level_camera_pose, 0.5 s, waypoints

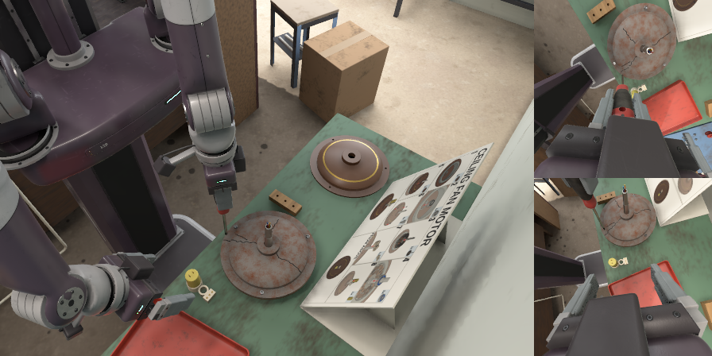R -174 658 274, 39 82 42, 73 0 -68, 94. L -85 634 437, 0 100 0, 22 0 -97, 33. Base. Camera 865, 0 80 60, 100 0 0
R457665319539582542573500432094 L479659359500600500522500403033 B500500500

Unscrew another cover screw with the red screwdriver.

L479658349500600500435500424023
